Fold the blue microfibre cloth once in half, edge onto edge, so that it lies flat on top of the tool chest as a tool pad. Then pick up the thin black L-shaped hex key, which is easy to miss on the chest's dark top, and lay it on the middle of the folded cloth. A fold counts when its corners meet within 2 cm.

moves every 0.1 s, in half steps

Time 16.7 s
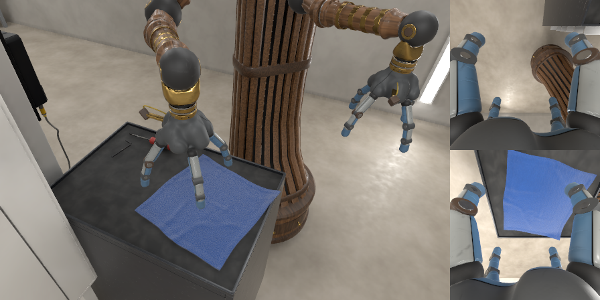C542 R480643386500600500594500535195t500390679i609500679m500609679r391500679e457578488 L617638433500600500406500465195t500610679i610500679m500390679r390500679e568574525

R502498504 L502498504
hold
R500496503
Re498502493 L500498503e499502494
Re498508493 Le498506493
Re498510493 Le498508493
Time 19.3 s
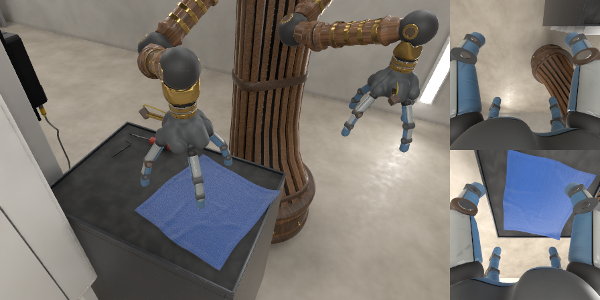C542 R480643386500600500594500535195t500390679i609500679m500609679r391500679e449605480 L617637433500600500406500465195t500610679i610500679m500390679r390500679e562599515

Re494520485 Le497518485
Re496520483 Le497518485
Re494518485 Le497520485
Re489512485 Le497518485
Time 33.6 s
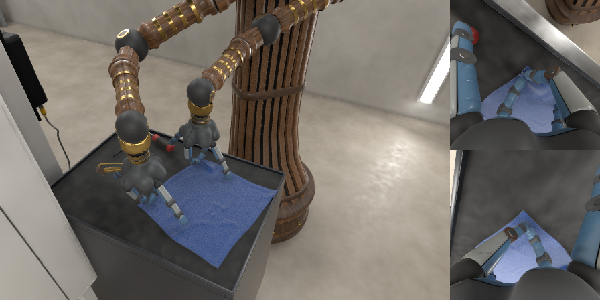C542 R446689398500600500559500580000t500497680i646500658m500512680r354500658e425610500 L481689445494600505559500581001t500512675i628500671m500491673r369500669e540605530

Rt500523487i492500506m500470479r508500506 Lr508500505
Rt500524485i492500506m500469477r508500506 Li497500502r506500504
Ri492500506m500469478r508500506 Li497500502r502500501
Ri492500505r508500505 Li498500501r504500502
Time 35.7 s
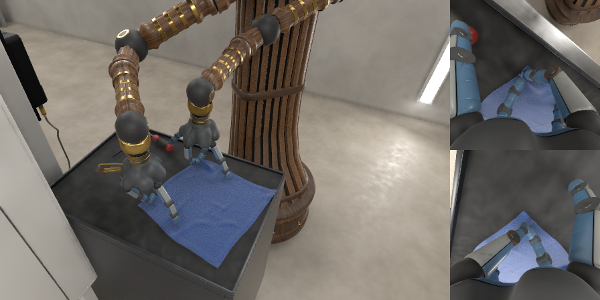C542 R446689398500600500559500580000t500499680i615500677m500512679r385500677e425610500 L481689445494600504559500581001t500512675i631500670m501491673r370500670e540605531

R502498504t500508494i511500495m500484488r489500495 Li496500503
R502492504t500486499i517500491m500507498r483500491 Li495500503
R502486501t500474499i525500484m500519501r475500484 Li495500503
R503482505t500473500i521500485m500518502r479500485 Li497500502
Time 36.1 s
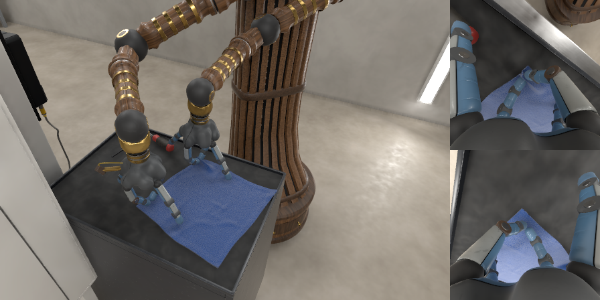C542 R446688398500600501559500580010t500487679i632500668m500517677r368500668e425609500 L481689445494600505559500581001t500512675i630500670m501491673r370501670e540605531

R509484518 Li496500503
R511488525t500494500
R507494516i502500498r498500498 Li498500501
R502498507
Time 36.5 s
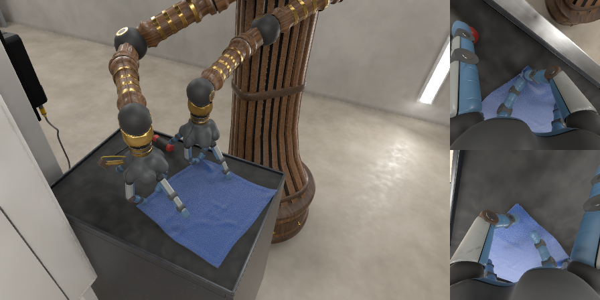C542 R448685401500600500559500580039t500470679i645500658m500529679r355500658e424609503 L481689445494600505559500581001t500512675i630500671m501491673r370500670e540605531

hold
Li496500502
Li494500503
R503502503 Li493500504
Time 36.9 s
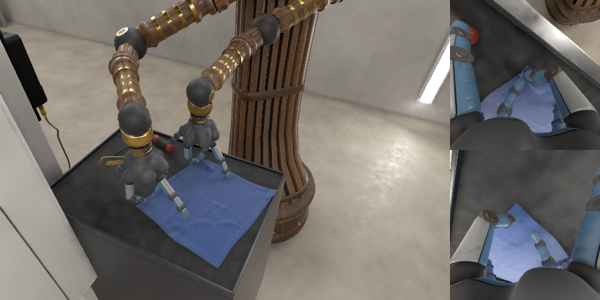C542 R448686401500600500559500580040t500470679i646500658m500529679r354500658e424609503 L481689445494600505559500581001t500512675i630500670m501491673r370501670e540605531

R503512503 Li492500505
R500520503 Li492500505
R500518503
R500512503 Li494500503
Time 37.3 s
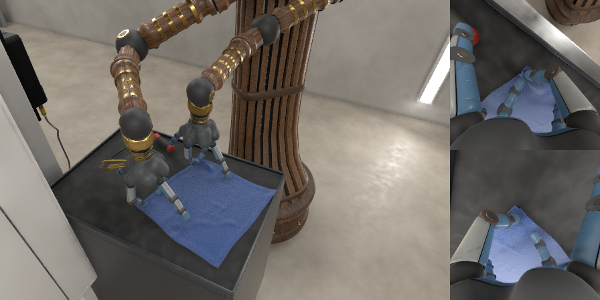C542 R448689401500600501559499581039t500471679i646500658m500529679r354500658e425611503 L481689445494600505559500581001t500512675i627500672m501491673r370501670e540605531

R500508503
hold
R502506501 Li494500503r507500504
Li493500504
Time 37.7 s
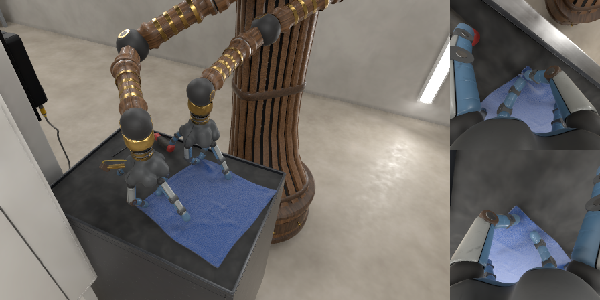C542 R448689401500600500559500581039t500471678i646500658m500529679r354500658e425611503 L481689445494600505559500581001t500512675i626500672m501491673r370500670e540605530

Rm499501500
Li493500504r508500505
Rt500498501m499501501 Li494500503
hold
Lr506500504
Li494500503
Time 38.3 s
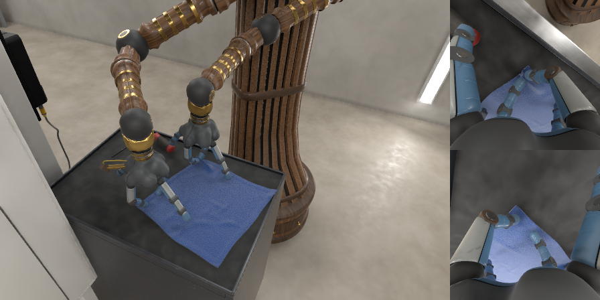C542 R448689401500600500559500581039t500471678i646500658m500529678r354500658e425611503 L481689445494600505559500581001t500512675i625500673m501491673r370500670e540605530

Li493500503r505500503
Rt500497501m499502501 Lr504500502
Li492500504
Li492500504r506500503
Rt500497502 Lr508500505
Li492500504
L503502503
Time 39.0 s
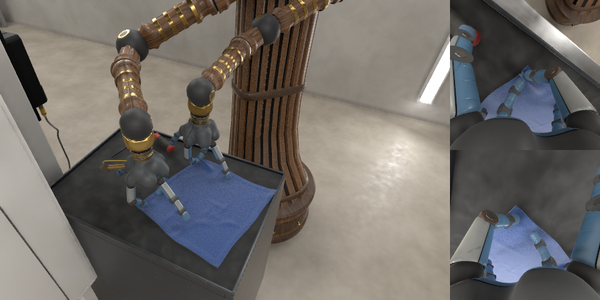C542 R448689401500600500559500581039t500471678i646500658m500529678r354500658e425611502 L481689445494600505559500581001t500512675i623500673m501491673r370500670e540605530

L503498503
L502494504r506500504
Rm499502502 L502492504
Rt500496502 L500488503r503500502
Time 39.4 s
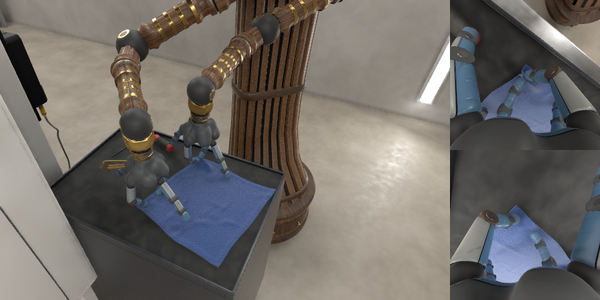C542 R448689401500600500559500581039t500471679i646500658m500530679r354500658e425611503 L481688446494600505559500581001t500512675i619500675m501491673r374500673e540605531

L502484501r501500500
L500480500r499500499
Rt500496502m499503501 L498478499t500492495i498500501m499510494r501500500
L500482500r503500501
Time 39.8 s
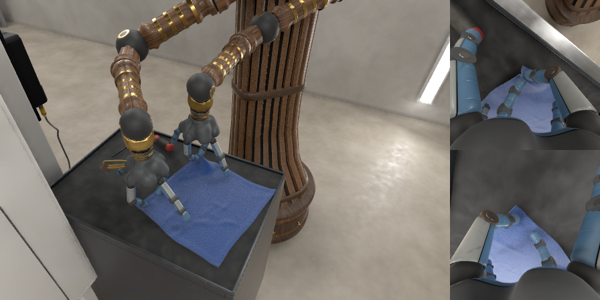C542 R448689401500600500559500581039t500471679i646500658m500529679r354500658e425611503 L481684445493600505559500581001t500513675i616500677m501491673r376500673e539603531

Li499500500r504500502
Lr504500502
Rt500495502 Lr504500502
hold
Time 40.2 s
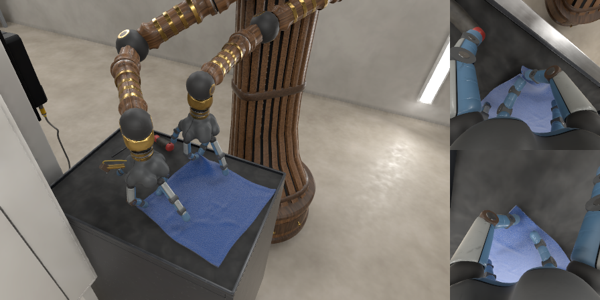C542 R448689401500600500559500581039t500471679i646500658m500530679r354500658e425611503 L481684445493600505559500581002t500513675i615500677m501491673r381500676e539603531

Li501500500
L500498503r502500501
hold
L502498504
Rt500494502 L502500504
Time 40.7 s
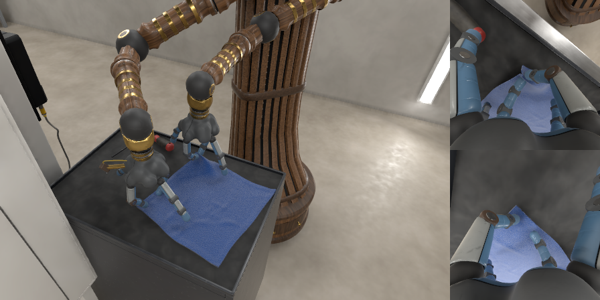C542 R448689401500600500559500581039t500471679i646500658m500529679r354500658e425611503 L481683445493600505559500581002t500513675i616500677m500491673r383500677e539603531

Rm498503502
hold
hold
hold
Rm498504501
hold
Rt500496502
hold
hold
Rm499503502
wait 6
Rm500503502
Rt500496502
hold
hold
hold
hold
hold
Rm500504501
hold
hold
Rt500496502
hold
hold
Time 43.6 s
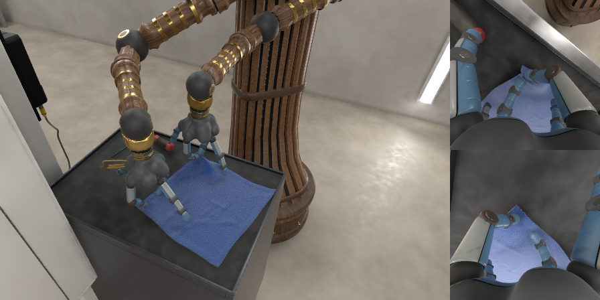C542 R448689401500600500559500580040t500470679i646500658m500530679r354500658e425611503 L481684445493600505559500581002t500513675i616500677m500491673r383500677e539603531

hold
hold
Rm500503502
hold
hold
hold
Rt500496501
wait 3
Rm500502502
R502506504t500504501m500496501
R505504507m500495500
R506504508t500505500m500494500
